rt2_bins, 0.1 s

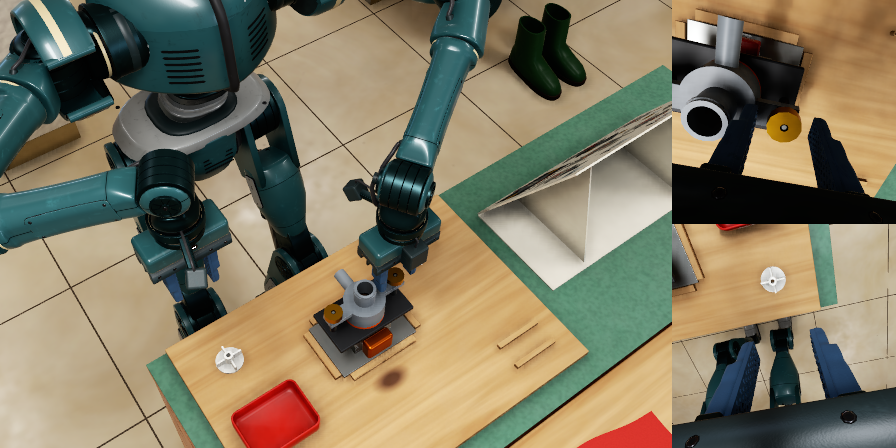R 415 -216 230, 0 0 -100, 0 -100 0, 44. L 514 54 134, 0 0 -100, 0 100 0, 44. Base. Camera 959 -367 1103, -48 34 -81, 57 82 0

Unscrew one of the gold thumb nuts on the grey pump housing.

0 128 128 128 128 128 128 153 128 128 128 128 128 128 210 128 128 128
